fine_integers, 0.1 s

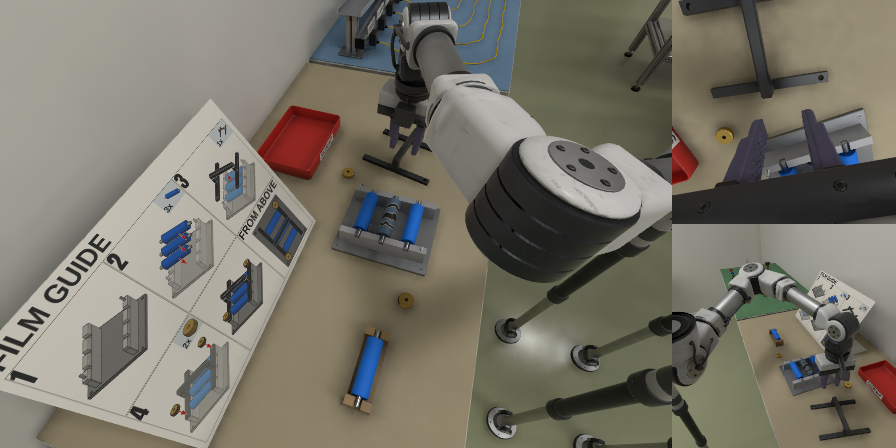R 648 -96 101, 0 0 -100, -99 14 0, 35. Base. Camera 590 429 576, 22 -52 -82, -94 -33 -4
64834,-9648,10145,20552,-23751,15,3529,0,0,0

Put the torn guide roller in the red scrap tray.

64437,-5666,10077,21006,-23359,22,3529,-7,11,1
